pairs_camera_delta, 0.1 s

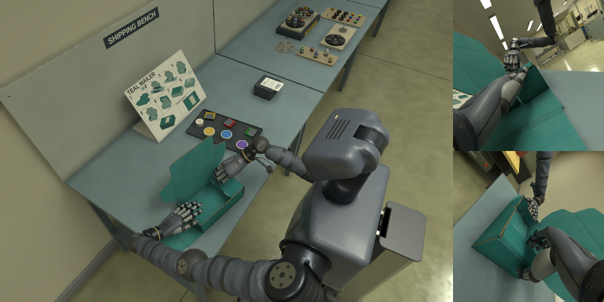R -6 120 1297, -42 46 79, -68 41 -60, 56, tips 15 11 124, 21 82 125, 4 82 125, -13 83 122, -27 85 109. L -151 313 1231, 53 27 80, -57 81 11, 28, tips 55 -104 74, 26 -141 101, 4 -153 102, -18 -145 97, -40 -123 84. Base. Camera 1152, -1 -63 -77

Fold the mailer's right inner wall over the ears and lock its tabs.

R: position x=-2 y=+0 z=+1 rotation rx=+0.0 ry=+0.0 rz=-0.1 grip=-1 thumb thumb_x=+0 thumb_y=+1 thumb_z=+0 index index_x=+0 index_y=+0 index_z=+0 middle middle_x=+0 middle_y=+0 middle_z=+0 ring ring_x=+0 ring_y=+0 ring_z=+0 little little_x=+0 little_y=-1 little_z=+0 | L: position x=+4 y=+11 z=+7 rotation rx=-2.5 ry=+0.4 rz=-0.4 grip=+3 thumb thumb_x=+2 thumb_y=+2 thumb_z=+2 index index_x=+0 index_y=-2 index_z=-4 middle middle_x=+0 middle_y=+0 middle_z=+1 ring ring_x=+0 ring_y=+0 ring_z=+0 little little_x=+0 little_y=+8 little_z=+9 | base forward=+0 left=+0 turn_left=+0.0
